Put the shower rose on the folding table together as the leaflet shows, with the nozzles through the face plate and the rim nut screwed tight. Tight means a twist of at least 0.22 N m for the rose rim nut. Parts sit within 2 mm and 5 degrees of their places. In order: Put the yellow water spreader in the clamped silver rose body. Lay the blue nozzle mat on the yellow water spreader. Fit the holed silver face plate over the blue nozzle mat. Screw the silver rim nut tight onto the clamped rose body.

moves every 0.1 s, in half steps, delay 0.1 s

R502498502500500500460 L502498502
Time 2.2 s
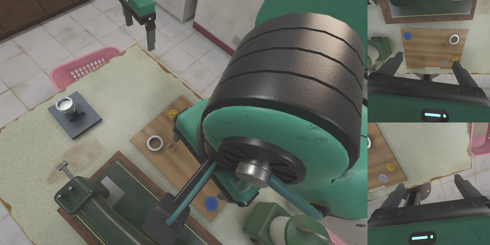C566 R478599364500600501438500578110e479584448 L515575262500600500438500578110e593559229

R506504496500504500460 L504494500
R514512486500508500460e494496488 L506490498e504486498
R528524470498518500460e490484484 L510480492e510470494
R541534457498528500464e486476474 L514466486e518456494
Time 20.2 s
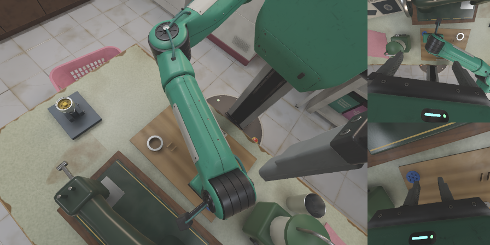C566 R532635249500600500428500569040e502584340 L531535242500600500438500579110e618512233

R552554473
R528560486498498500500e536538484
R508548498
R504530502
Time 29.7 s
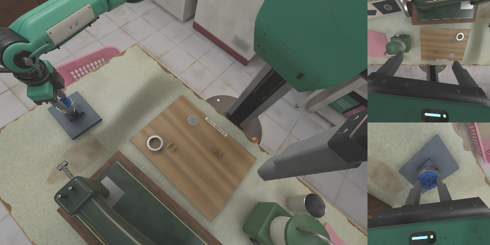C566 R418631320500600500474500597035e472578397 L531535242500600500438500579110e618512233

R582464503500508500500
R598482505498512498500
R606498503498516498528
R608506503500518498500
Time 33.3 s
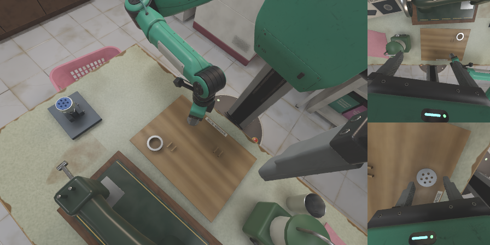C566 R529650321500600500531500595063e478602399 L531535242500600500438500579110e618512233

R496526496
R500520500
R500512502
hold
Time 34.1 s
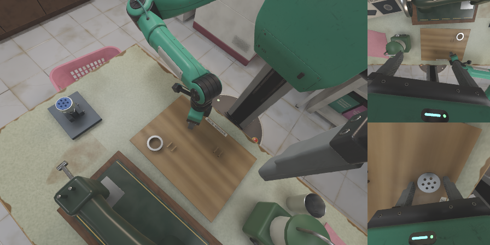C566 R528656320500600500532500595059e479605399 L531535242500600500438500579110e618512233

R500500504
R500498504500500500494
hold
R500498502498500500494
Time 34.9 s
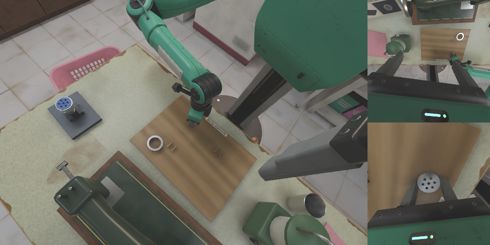C566 R528656320500600500532500595049e479605400 L531535242500600500438500579110e618512233

R502482502
R500462502
R490436502
R478416502
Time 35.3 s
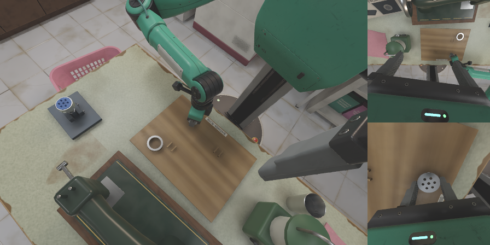C566 R528652320500600500532500595049e478603399 L531535242500600500438500579110e618512233

R452418501500498500500
R426432501
R408454501
R398470503
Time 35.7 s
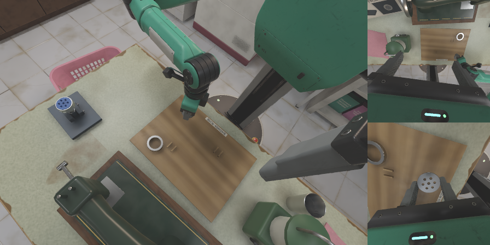C566 R518636320500600500531500595049e474593402 L531535242499600500438499579110e618512233

R394482503500498502500
R394488501
R394490501
R394490503
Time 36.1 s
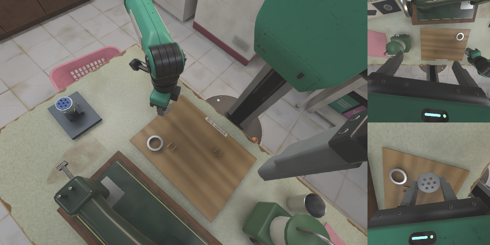C566 R496631320501600500530500595049e472588410 L531535242500600500438500579110e618512233

R394490503500498502500
R394490503
R394490503
R394488501
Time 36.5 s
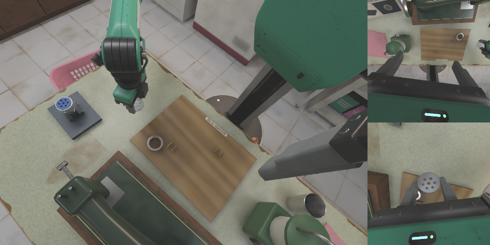C566 R473629320501600500529499596049e472584413 L531535242500600500438500579110e618512233

R394488501500498502500
R396490501
R394490503
R396490501
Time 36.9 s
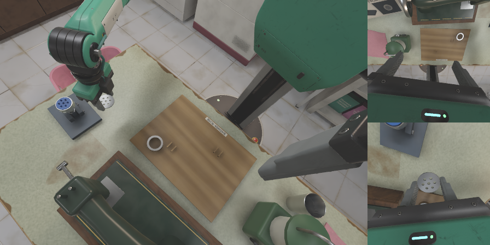C566 R450627320501600500528499596049e471581411 L531535242500600500438500579110e618512233

R396494501500498504500
R398498501
R412506503
R430516501
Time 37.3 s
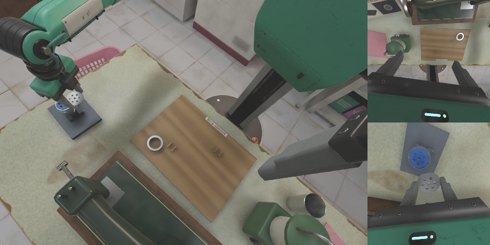C566 R427626320501600500528500596049e471578403 L531535242500600500438500579110e618512233

R460522501
R486522502
R500514502
hold
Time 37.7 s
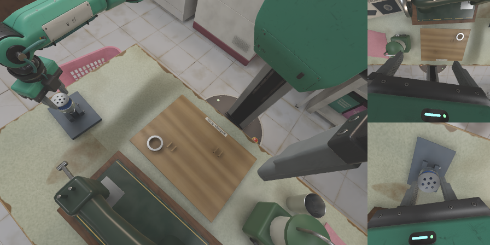C566 R416630320500600500528500596049e472578397 L531535242500600500438500579110e618512233

hold
hold
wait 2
R504498500
hold
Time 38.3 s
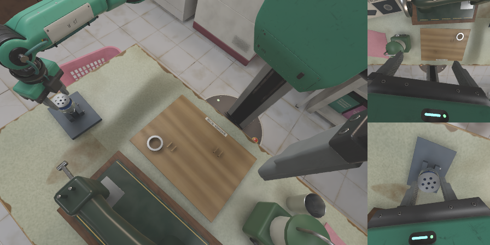C566 R417631320500600500528500596049e472578397 L531535242500600500438500579110e618512233

hold
hold
R504500502
R508500498500498500500
R508502496
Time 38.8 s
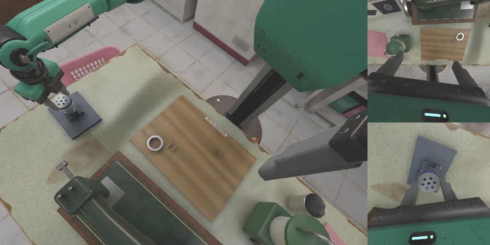C566 R417631320500600500527500596049e472578397 L531535242500600500438500579110e618512233

R504504498
R502506502
R502506504
R500506504
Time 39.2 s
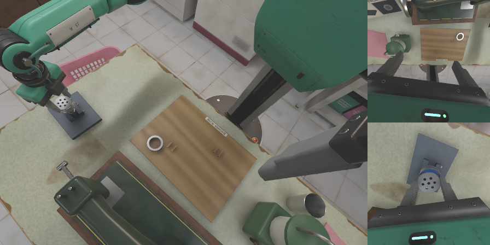C566 R418632319500600500527500596049e472579396 L531535242500600500438500579110e618512233

R500508504
R500512504
R500516504
R500500504
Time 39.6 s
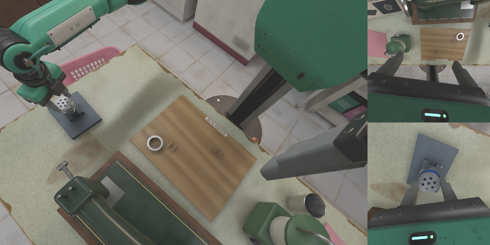C566 R418632319500600500527501596049e472579396 L531535242499600500438499579110e618512233

hold
hold
hold
hold
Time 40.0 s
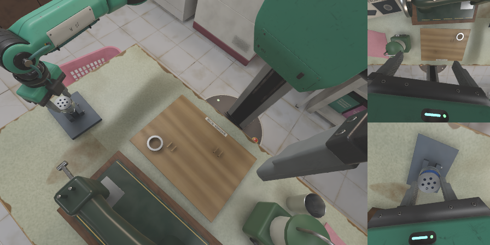C566 R418632319500600500527500596049e472579396 L531535242500600500438500579110e618513233

R502498502
R502496502
hold
R500494504
R498496508
R496498510
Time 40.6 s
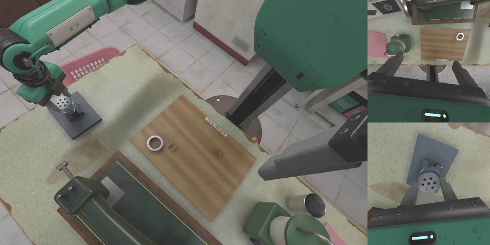C566 R418632319500600500527500596049e472579397 L531535242500600500438500579110e618512233

R498498506
hold
hold
hold
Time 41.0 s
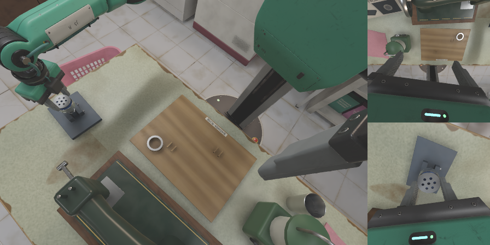C566 R417632320500600500527500596049e472579397 L531535242500600500438500579110e618512233

R502500502
R502504502
R502508502500502500500
R502508502
R502506504
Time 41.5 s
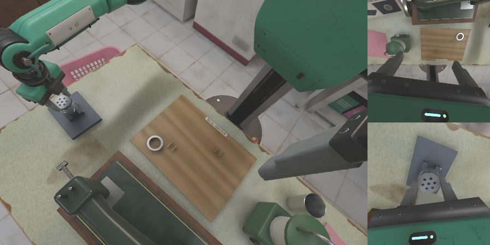C566 R417633320500600500527500596049e472579397 L531535242500600500438500579110e618512233

R502506504
R502506504
R502502502
hold
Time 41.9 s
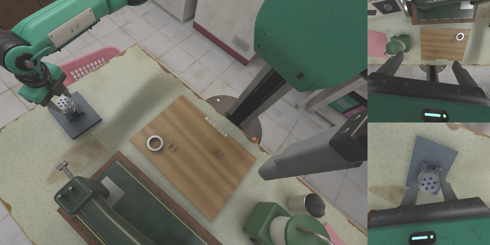C566 R417634320500600500528500596049e472580397 L531535242500600500438500579110e618512233

hold
R500502502500500500514
R500502502500500500508
hold
hold
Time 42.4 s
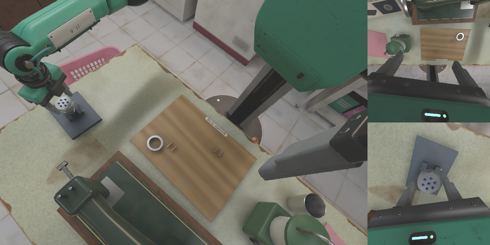C566 R417635320500600500528500596059e472580396 L531535242500600500438500579110e618512233

R502488504
R504472502
R522460496500498500500
R554458485500494500500
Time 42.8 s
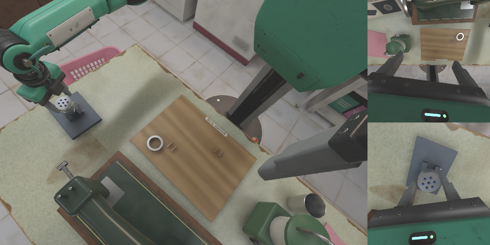C566 R417632320500600500528500596057e472579397 L531535242500600500438500579110e618512233

R580468477500490500500
R596484471498488498500
R604500469500488498515
R606510469500486498500
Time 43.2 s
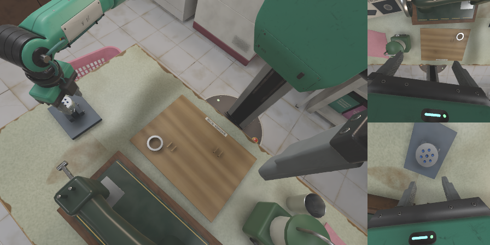C566 R432626315500600500521500598057e471578401 L531535242500600500438500579110e618512233

R606514469500486498500
R604514469500486498500
R604512469498486498500
R604514469498486498500
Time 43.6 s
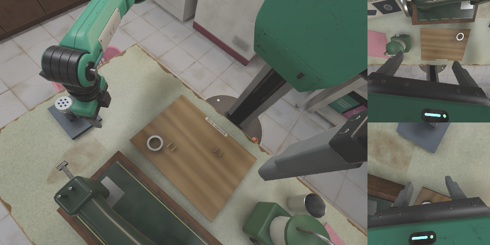C566 R454629308500600501511499599072e472581400 L531535242500600500438500579110e618512233

R602516469500486500500
R602516469500486500500
R600524471500486498500
R594538475500486498500
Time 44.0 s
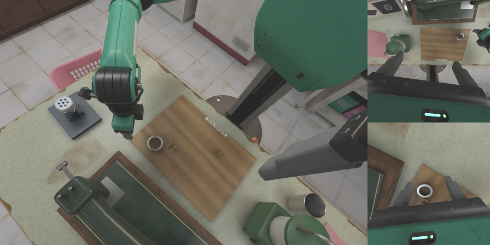C566 R476632301499600500501500600072e473585394 L531535242500600500438500579110e618512233

R574552481500488498500
R546562489
R524558496498496500500
R508540502498498500500
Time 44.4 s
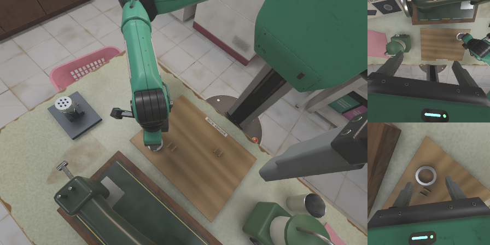C566 R492643296500600501493499600072e476591388 L531535242500600500438499579110e618512233

R502522504
R500508502
hold
hold
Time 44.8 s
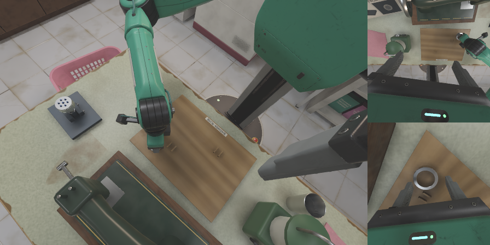C566 R493649296500600500492500600072e477594388 L531535242500600500438500579110e618512233

hold
hold
hold
R498498504
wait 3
R498504496
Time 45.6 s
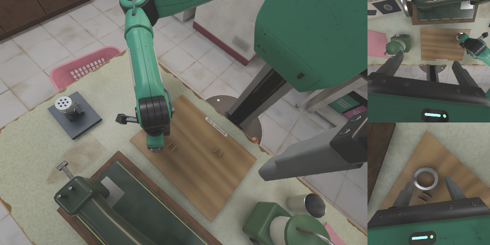C566 R493649296500600500492500600072e477594388 L531535242500600500438500579110e618512233

R496510492
R498518494
R500524500
R500520502
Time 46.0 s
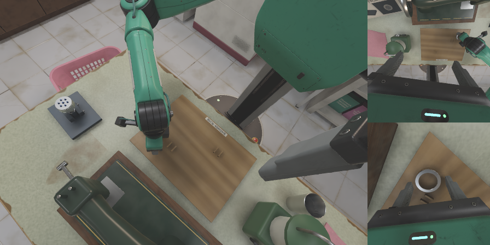C566 R492651294500600500492500600072e478595387 L531535242500600500438500579110e618512233

R500512502
hold
hold
R500498504500500500460
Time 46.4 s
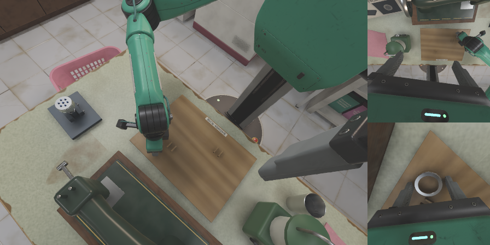C566 R492655294500600500492500600072e478596387 L531535242500600500438500579110e618512233

R500498504500500500460
R500498502500500500460
R500498502500500500490
R500498502500500500490
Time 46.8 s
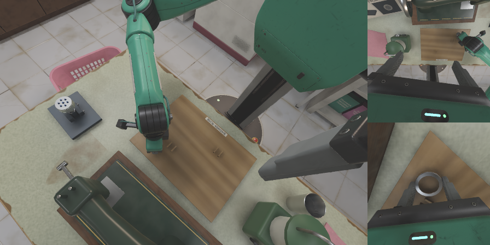C566 R492655294500600500492500600058e478596387 L531535242500600500438500579110e618512233

R500498502500500500490
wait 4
R502482504
R500460504
R490432506498496500500
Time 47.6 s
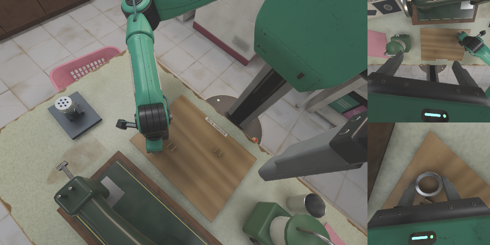C566 R492654294500600501492499600058e478596387 L531535242500600500438500579110e618512233

R476416510500490500500
R450418517500488500500
R426432527500486500500
R410452533500486500500
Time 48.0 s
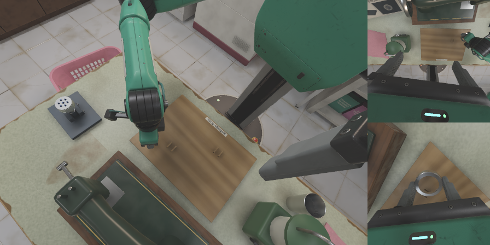C566 R487638296500600500486500599058e475587389 L531535242500600500438499579110e618512233

R404470537500488502500
R398480537500488502500
R398484537500486500500
R398484537502486502500
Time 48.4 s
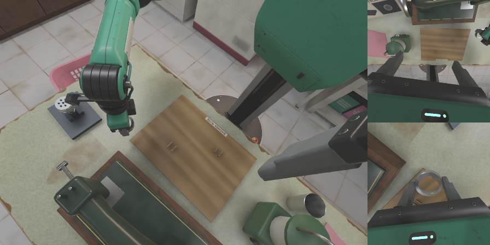C566 R466630303500600500476500597058e472581397 L531535242500600500438500579110e618512233

R397482539500486502500
R397484539500486502500
R397486539500488502500
R398486537500488502500
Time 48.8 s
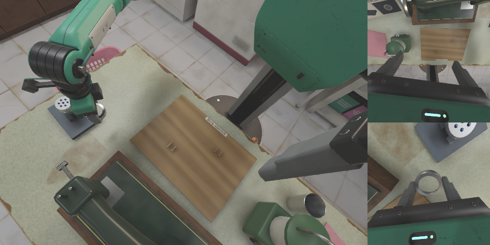C566 R444627311501600500466500594058e471578401 L531535242500600500438500579110e618512233

R402490537500488502500
R414500531502490502500
R430508525502494502500
R458516515
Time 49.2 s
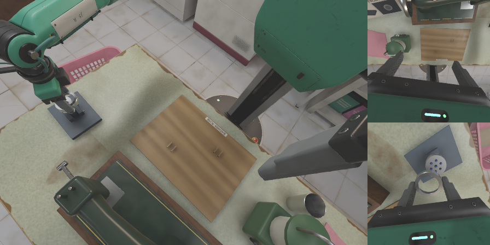C566 R423626318501600500458500591058e471575399 L531535242500600500438500579110e618512233

R486520508
R500514504
R502504502
hold
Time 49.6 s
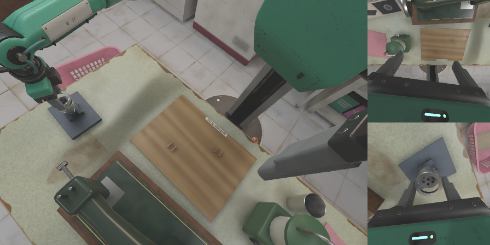C566 R417629320500600501457500590058e471576397 L531535242500600500438500579110e618512233

hold
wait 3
R504498502
hold
R502498502
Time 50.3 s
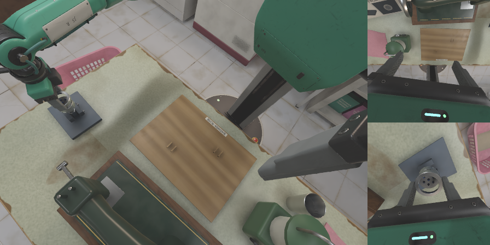C566 R417630320500600500457500590058e471576397 L531535242500600500438500579110e618512233

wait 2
R502500502
R502504502
R502508502
R502510502
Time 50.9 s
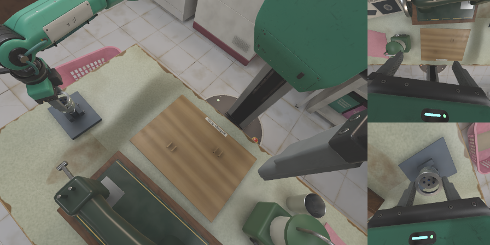C566 R417630320500600500457500590058e471576397 L531535242500600500438500579110e618512233

R502510504
R502510504
R502510504
R502510502
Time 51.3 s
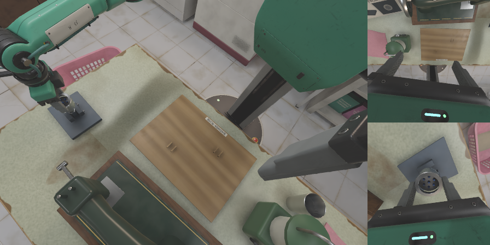C566 R417633320500600500457500590058e472577397 L531535242500600500438500579110e618512233

R502506502
hold
hold
R502500502498544500500
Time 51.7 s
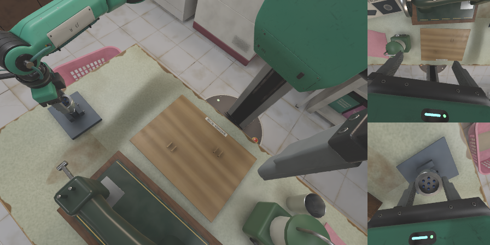C566 R417634320500600500457500590058e472578397 L531535242500600500438500579110e618512233

R502500502498592500500
R504500502498610500500
R504500502498610502500
R504500502496610502500
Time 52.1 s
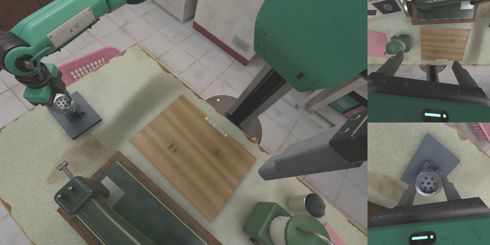C566 R417634320500600501510499600058e472579396 L531535242500600500438500579110e618512233

R504500502496610500500
R504500502496610500500
R504500502496610502500e504516492
R504500502496610502500
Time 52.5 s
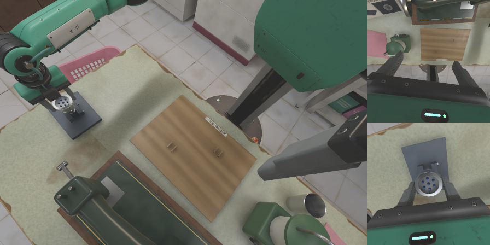C566 R417634320501600501580499560058e472579396 L531535242500600500438500579110e618512233

R504498502496610502500
R504498502496612502500
R504498502498610502500
R504498502498612502500
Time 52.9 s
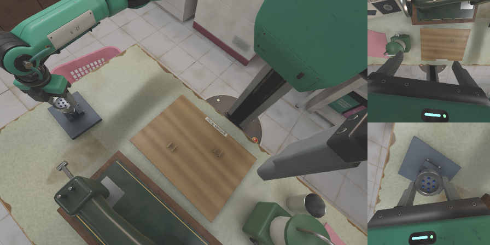C566 R417635320501600500598499482058e472582396 L531535242500600500438500579110e618512233

R504498502500610502500
R504498502500610502500
R504498502500610502500
R504498502500610502500
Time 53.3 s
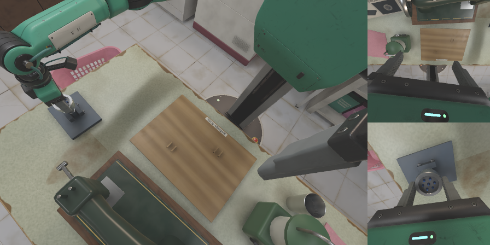C566 R417635320501600500553499415058e473583396 L531535242500600500438500579110e618512233

R504498502500610500500
R504498502498610500500
R504498502498610500500
R504498502498610500500
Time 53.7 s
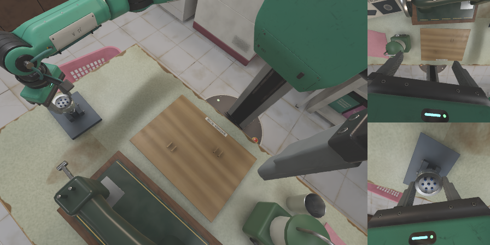C566 R417635320500600500474500403058e473584396 L531535242500600500438500579110e618512233

R504498500498610500500
R504498500496610502500
R504498500496606502500
R504498500496584502500
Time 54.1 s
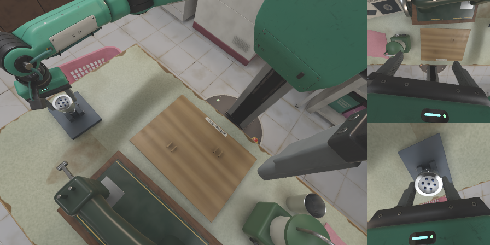C566 R417635320501600501411501454058e474586395 L531535242500600500438500579110e618512233

R504498500498556502515
R504498502498528502510
hold
hold
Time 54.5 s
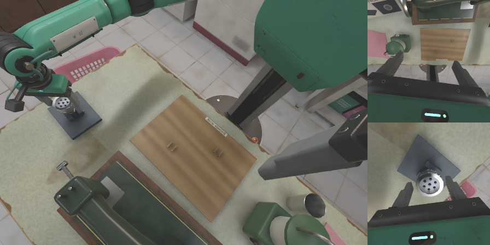C566 R418635319500600500400500498067e474587395 L531535242500600500438500579110e618512233

R500498502500492500500
R500498502500454500500
R502498502500412500500
R502498502502394500500
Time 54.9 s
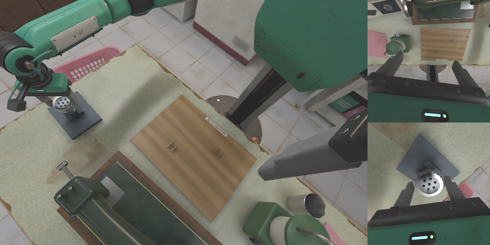C566 R417635319500600500401500484068e474587395 L531535242500600500438500579110e618512233

R502498502502392500500
R502498502500390500500e500500488
R500498504500390500500
R502500502502390500500
